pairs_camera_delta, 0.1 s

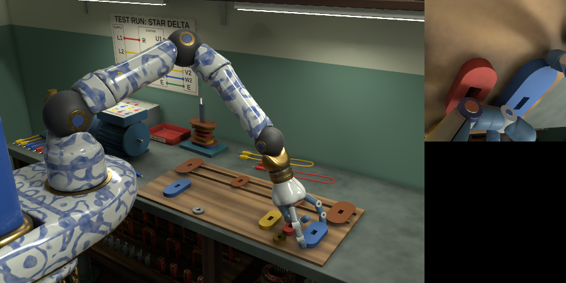R 231 233 1163, 35 93 14, 73 -17 -66, 92, tips 0 29 102, 59 30 146, -59 31 146. Base. Camera 693, -3 -92 -39

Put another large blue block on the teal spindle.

position x=-4 y=-20 z=-3 grip=-15 thumb thumb_x=+0 thumb_y=+0 thumb_z=+0 index index_x=-18 index_y=-3 index_z=+1 middle middle_x=+16 middle_y=-2 middle_z=+1 | base forward=+0 left=+0 turn_left=+0.0
